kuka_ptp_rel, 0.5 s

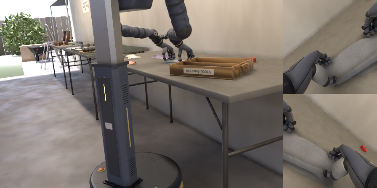R joints 23 3 -45 73 -17 -72 75, 558 -53 817, 4 5 -100, 89 -45 1, 43, tips 15 18 124, 21 76 125, 4 76 125, -13 77 122, -28 79 110. L joints 35 12 -36 54 39 -43 -11, 640 118 817, -1 -6 -100, -89 45 -2, 44, tips 15 -17 124, 21 -76 125, 4 -76 125, -13 -77 122, -27 -79 109. Torso joints 836. Base. Camera -1082 -913 1086, 77 59 -25, 59 -81 -8

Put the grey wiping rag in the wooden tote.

R: PTP_REL {A1 0.01, A2 -0.10, A3 0.00, A4 -0.13, A5 -0.06, A6 0.04, A7 0.03}
R: GRIP(33.0)
R: SET_thumb({thumb_x 0.4, thumb_y 10.3, thumb_z -1.4})
R: SET_index({index_x 0.0, index_y -5.2, index_z -1.0})
R: SET_middle({middle_x 0.0, middle_y -3.8, middle_z -1.1})
R: SET_ring({ring_x 0.0, ring_y -6.4, ring_z 0.0})
R: SET_little({little_x -0.1, little_y -6.4, little_z 0.0})
L: PTP_REL {A1 0.13, A2 -0.13, A3 0.00, A4 -0.49, A5 0.17, A6 0.23, A7 -0.28}
L: GRIP(34.4)
L: SET_thumb({thumb_x 0.5, thumb_y -9.3, thumb_z -1.1})
L: SET_index({index_x 0.0, index_y 5.3, index_z -1.0})
L: SET_middle({middle_x 0.0, middle_y 3.5, middle_z -0.5})
L: SET_ring({ring_x 0.0, ring_y 6.1, ring_z 0.0})
L: SET_little({little_x 0.0, little_y 5.8, little_z 0.0})
